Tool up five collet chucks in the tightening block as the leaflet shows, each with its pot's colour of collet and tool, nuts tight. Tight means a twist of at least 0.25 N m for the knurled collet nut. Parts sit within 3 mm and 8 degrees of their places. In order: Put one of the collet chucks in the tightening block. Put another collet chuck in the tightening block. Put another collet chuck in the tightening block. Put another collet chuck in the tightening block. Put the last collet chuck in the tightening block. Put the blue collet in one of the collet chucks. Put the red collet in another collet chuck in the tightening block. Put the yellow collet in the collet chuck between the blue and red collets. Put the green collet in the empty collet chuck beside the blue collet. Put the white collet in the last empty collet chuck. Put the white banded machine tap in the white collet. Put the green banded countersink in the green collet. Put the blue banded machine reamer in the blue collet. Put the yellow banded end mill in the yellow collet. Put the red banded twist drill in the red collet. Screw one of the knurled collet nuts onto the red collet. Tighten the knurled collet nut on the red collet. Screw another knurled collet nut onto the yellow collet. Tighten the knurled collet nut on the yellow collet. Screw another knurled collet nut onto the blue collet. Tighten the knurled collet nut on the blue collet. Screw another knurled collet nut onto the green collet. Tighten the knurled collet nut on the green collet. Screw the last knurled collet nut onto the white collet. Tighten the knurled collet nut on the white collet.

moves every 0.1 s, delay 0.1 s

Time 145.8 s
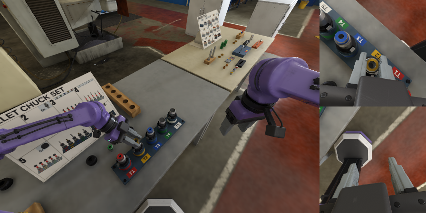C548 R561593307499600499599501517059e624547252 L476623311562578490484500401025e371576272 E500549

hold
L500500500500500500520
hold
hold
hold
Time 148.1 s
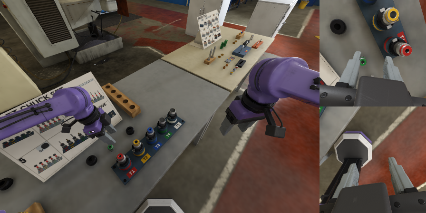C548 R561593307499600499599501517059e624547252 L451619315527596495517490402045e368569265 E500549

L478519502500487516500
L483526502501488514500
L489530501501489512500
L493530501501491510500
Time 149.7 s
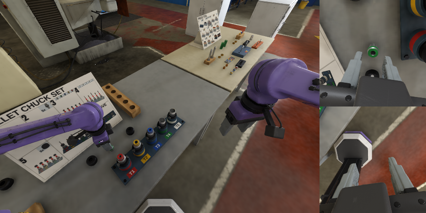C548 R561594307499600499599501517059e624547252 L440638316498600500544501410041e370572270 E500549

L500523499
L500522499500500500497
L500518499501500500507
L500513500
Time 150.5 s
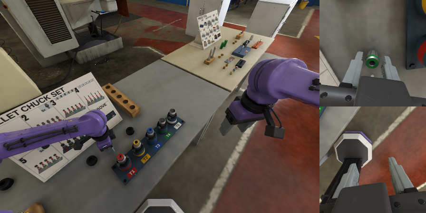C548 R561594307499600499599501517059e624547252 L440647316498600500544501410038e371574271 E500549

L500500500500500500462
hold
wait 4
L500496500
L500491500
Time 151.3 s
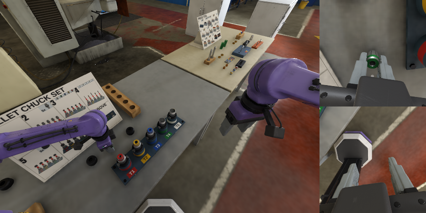C548 R561594307499600499599501517059e624547252 L440647316498600500544501410024e371574271 E500549

L500482500
L500474499
L501465499e498492496
L501458500e499490497
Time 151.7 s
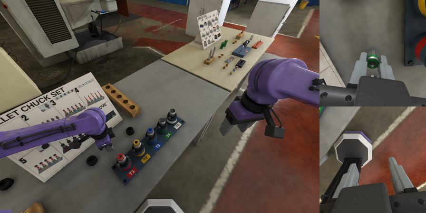C548 R561594307499600499599501517059e624547252 L440643316498600500544501410024e370573270 E500549

L501452500e499488497
L502448500e500486499
L506447502499498500500
L513449507499496500500
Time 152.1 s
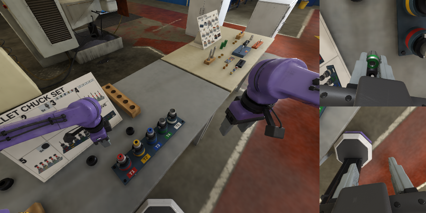C548 R561594307499600499599501517059e624547252 L440629316498600500544501410024e370570269 E500549

L524460515499491500500
L535471523500487500500
L543484528500483500500
L546493531501482500500
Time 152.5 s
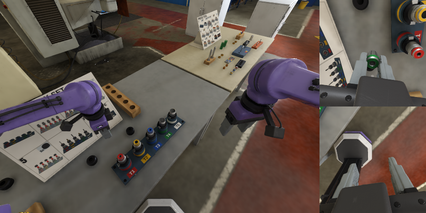C548 R561594307500600500599501517059e624547252 L446616319498600499550500414024e374564276 E500549

L547498531501481500500
L547500530501481500500e540489539
L547500529501480500500e542491536
L548500528500480499500e544493533
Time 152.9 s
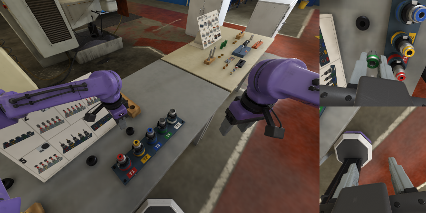C548 R561594307500600499599501517059e624547252 L460614328498600499566501425024e386558289 E500549

L551500526501480499500e546492530
L553501523501481499500e549492528
L554502518501481500500e549492525
L553503514501482500500e549493521
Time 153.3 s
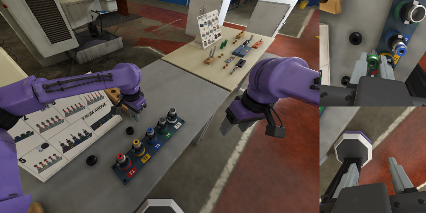C548 R561593306500600499599501517059e624547252 L476613336498600498581501441024e401554298 E500549

L551502511501482499500e547494517
L548502508501484499500e544495513
L543501506501486499500e540496510
L537503505500488499500e535498508
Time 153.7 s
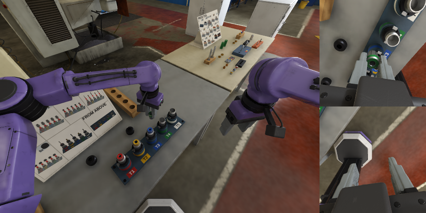C548 R561593307499600499599501517059e624547252 L492614340498600498590501457024e416552304 E500549

L527508504500491499500e526502506
L518512503500494499500e517505505
L509514502e509507504
L504512501e504506503
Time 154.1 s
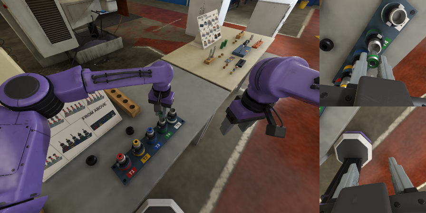C548 R561593307499600499599501517059e624547252 L501615342499600498595501467024e425552306 E500549

Le502505502
L500504500
hold
hold
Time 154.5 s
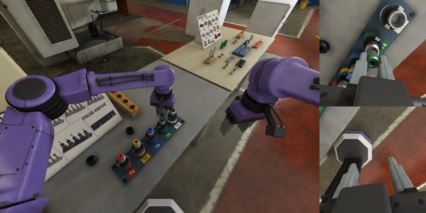C548 R561593307499600499599501517059e624547252 L503619342499600498595500468024e426554307 E500549

L500500500
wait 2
L500501500
L500503500
L499504500
L499505500
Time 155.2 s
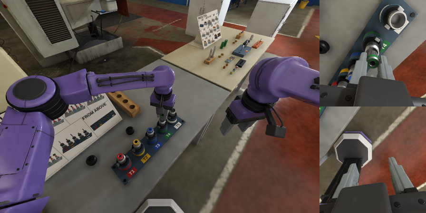C548 R561593307499600499599501517059e624547252 L503619342499600498595500468024e426554307 E500549

L499506500
L499506500
L499506500
L499505500
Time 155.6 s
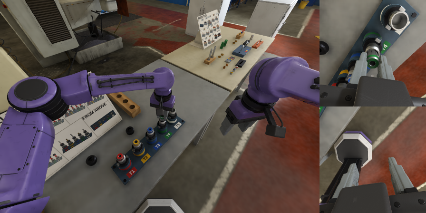C548 R561593307499600499599501517059e624547252 L502621342499600498595500468024e426555307 E500549

L499505500
L499505499
L500505499
L500506499
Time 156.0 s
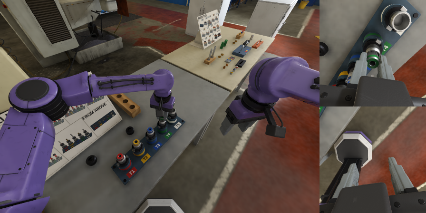C548 R561593307499600499599501517059e624547252 L502623342499600498595500468024e426556307 E500549

L500506500
L500506500
L500506500
L500505500
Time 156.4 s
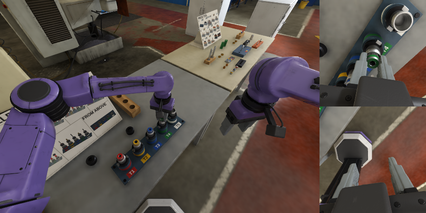C548 R561593307499600499599501517059e624547252 L502625342499600498595500468024e426556308 E500549

L500506500
L500505500
L500500500
hold
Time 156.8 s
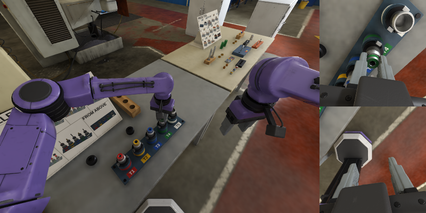C548 R561593307499600500599501517059e624547252 L502626342499600498595500468024e426557308 E500549

hold
hold
hold
hold
L499500500500500500522
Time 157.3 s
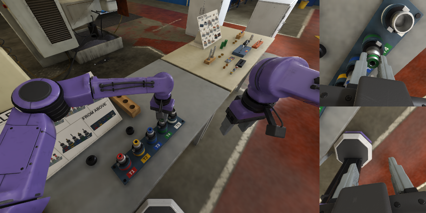C548 R561593307499600499599501517059e624547252 L502626342499600498595500468024e426556308 E500549

hold
hold
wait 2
L500496499
L501490500
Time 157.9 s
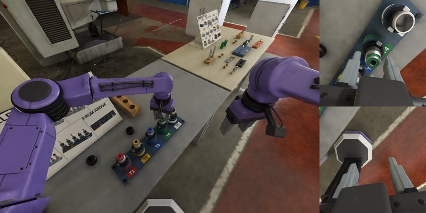C548 R561593307499600499599501517059e624547252 L502626342499600498595500468046e426556308 E500549

L500481499
L498473499500499501500
L489468495500497501500e489482493
L478468491500494501500e478481490
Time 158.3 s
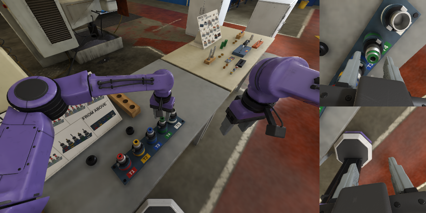C548 R561593307499600499599501517059e624547252 L502621342499600498595500468046e426554307 E500549

L464471486500491500500e464482485
L454476483500489500500e455483481
L447481480500487500500e450485477
L445485479500487500500e449488474
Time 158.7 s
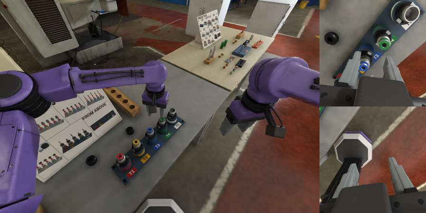C548 R561593307499600499599501517059e624547252 L495613339499600499597501474046e417548303 E500549

L444487478500486500500e449491470
L443487478499486501500e450493467
L443486478499486501500e452496464
L444486479499486501500e455498463
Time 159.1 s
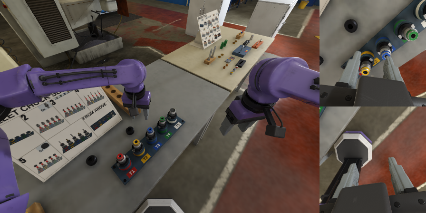C548 R561593307499600499599501517059e624547252 L476608333500600499600500490046e401545295 E500549

L445486480499487500500e457501461
L448487481499487500500e461503461
L452488482499488501500e466505463
L457489485499490501500e471507467
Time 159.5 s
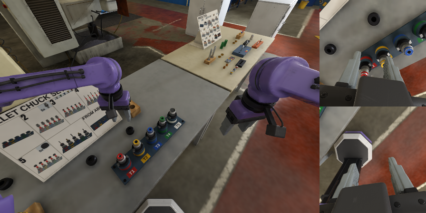C548 R561593307499600499599501517059e624547252 L459603327500600499600500504046e387545283 E500549

L463490488499491501500
L470492490499493501500
L477494493500494501500
L483496494
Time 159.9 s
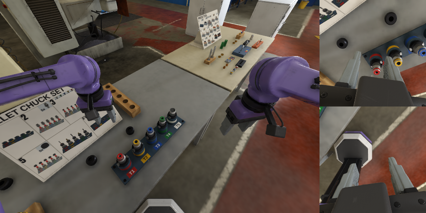C548 R561593307499600499599501517059e624547252 L447600323500600499599500515046e378547274 E500549

L489498497500497500500
L494499498
hold
hold
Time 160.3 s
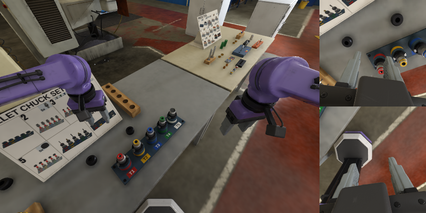C548 R561593307499600499599501517059e624547252 L442599322500600499598500518046e375548270 E500549

hold
B500500501
B500500504
B500500510
B500500517
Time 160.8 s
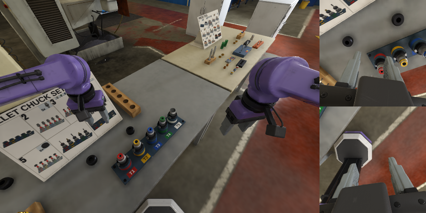C548 R561593307499600499599501517059e624547252 L442599322500600498598501519046e375548270 E500549

B500500524
B500500530
R499500500 B500500535
L499500499 B500500541
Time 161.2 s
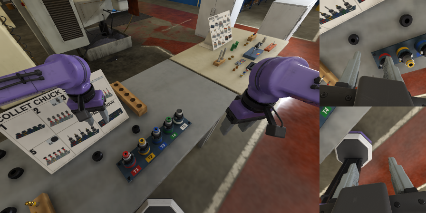C548 R561593307499600499599501517059e624547251 L442599322500600498598501519046e376548271 E500549

B500500547
B500500552
B500500557
R499500500 L499500500 B500500562
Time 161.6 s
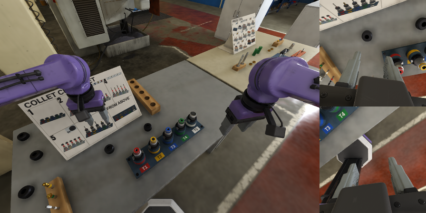C548 R561593307499600499599501517059e625547250 L442599321500600498598501519046e376548272 E500549

B500500567
B500500571
B500500575
R499499500 B500500578
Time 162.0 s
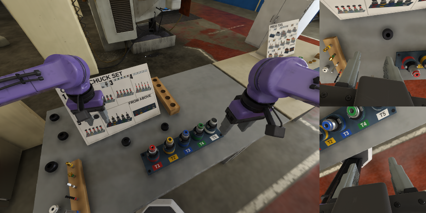C548 R561593307499600499599501517059e625546249 L442599321500600498598501519046e376548273 E500549

B500500581
B500500584
R500500500 B500500587
L499500499 B500500589
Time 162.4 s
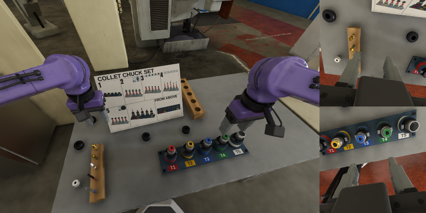C548 R560593307499600499599501517059e625546248 L442599321500600498598501519046e377548273 E500549

R500500500 B500500590
B500500592
B500500592
B500500593
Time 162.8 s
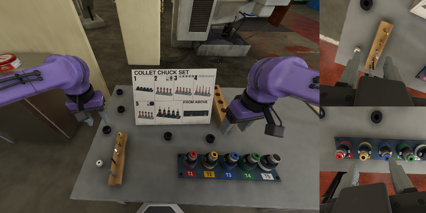C548 R560593307499600499599501517059e624546252 L441599321500600498598501519046e375548269 E500549

B500500592
B500500592
B500500590
B500500589
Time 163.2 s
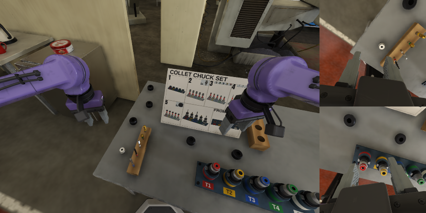C548 R560593307499600499599501517059e625546248 L441599321500600498598501519046e377548273 E500549

B500500587
B500500584
B500500581
B500500578
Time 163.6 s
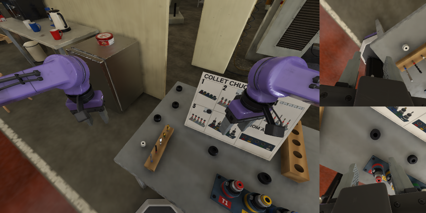C548 R560593307499600499599501517059e625546249 L441599321500600498598501519046e376548273 E500549

B500500575
L501500500 B500500570
B500500566
B500500561
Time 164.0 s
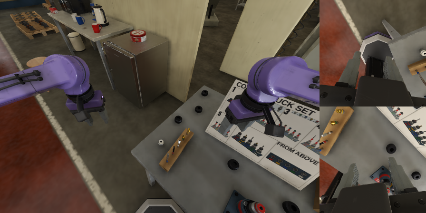C548 R560593307499600499599501517059e625546250 L442599321500600498598501519046e376548272 E500549

B500500557
R501500499 B500500551
B500500546
B500500540
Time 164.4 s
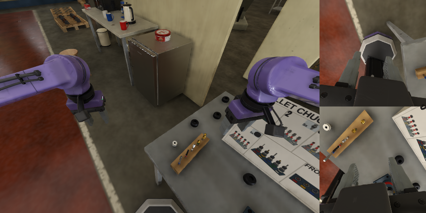C548 R561593307499600499599501517059e624546250 L442599321500600498598501519046e376548272 E500549

B500500534
L501499500 B500500528
B500500522
B500500516
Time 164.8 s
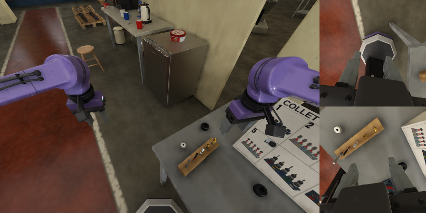C548 R561593307499600499599501517059e624546252 L442599321500600498598501519046e375548270 E500549

R501500500 L501500501 B500500510
B498500504
B491500500
B479500499
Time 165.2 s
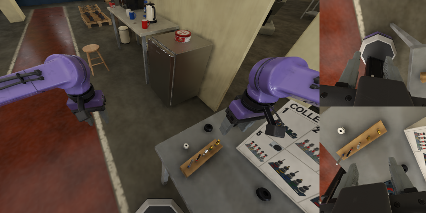C548 R561593307499600499599501517059e624546252 L442599322500600498598501519046e375548270 E500549

B465500500
R500498494 B453500501
B443500501
B436500500
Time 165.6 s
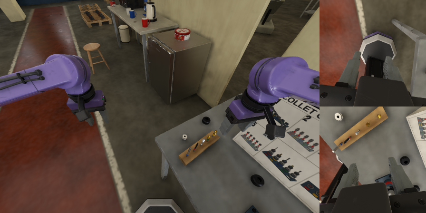C548 R561593306499600499599501517059e624547255 L442599322500600498598501519046e375548272 E500549

B433500500
B433500501
B436500501
L500500500 B442500501
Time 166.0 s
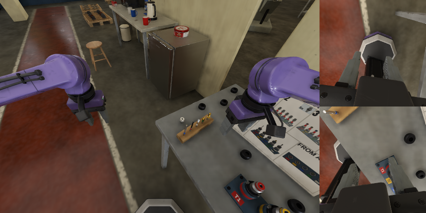C548 R561593307499600499599501517059e624547256 L442599322500600498598501519046e375548274 E500549

B451500500
B463500500
B477500500
hold
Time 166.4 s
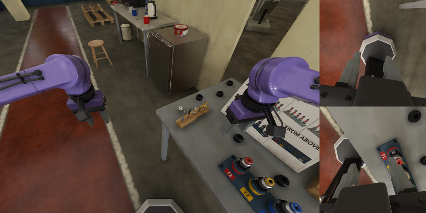C548 R561593307499600500599501517059e624547255 L442598322500600499598500519046e375548273 E500549

B498500496
B501500488
B500500479
B500500470
